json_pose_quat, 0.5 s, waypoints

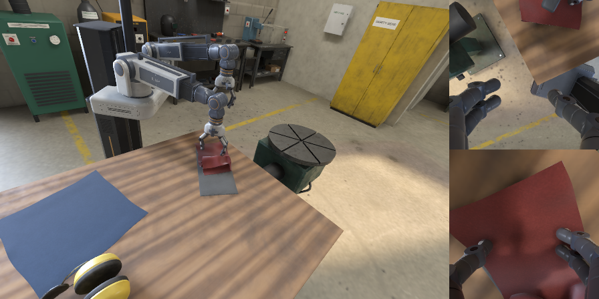R 472 -375 20, 1 -1 -100, 99 -13 2, 79, tips 0 -48 146, 12 48 147, -12 48 147. L 482 -187 172, 0 0 -100, -97 -25 0, 59, tips 0 39 146, 12 -37 147, -12 -37 147. Camera 499 -1153 609, 3 80 -60, 99 7 14
{"right": {"position": [0.472, -0.375, 0.020], "rotation": [0.009, 0.752, 0.659, 0.002], "gripper": 0.079, "thumb": [0.000, -0.048, 0.146], "index": [0.012, 0.048, 0.147], "middle": [-0.012, 0.048, 0.147]}, "left": {"position": [0.482, -0.187, 0.172], "rotation": [0.002, 0.790, -0.613, 0.000], "gripper": 0.059, "thumb": [0.000, 0.039, 0.146], "index": [0.012, -0.037, 0.147], "middle": [-0.012, -0.037, 0.147]}}

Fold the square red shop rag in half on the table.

{"right": {"position": [0.485, -0.390, 0.067], "rotation": [0.004, 0.721, 0.693, -0.002], "gripper": 0.056, "thumb": [0.000, -0.037, 0.146], "index": [0.012, 0.036, 0.147], "middle": [-0.012, 0.036, 0.147]}, "left": {"position": [0.482, -0.188, 0.172], "index": [0.012, -0.038, 0.147]}}
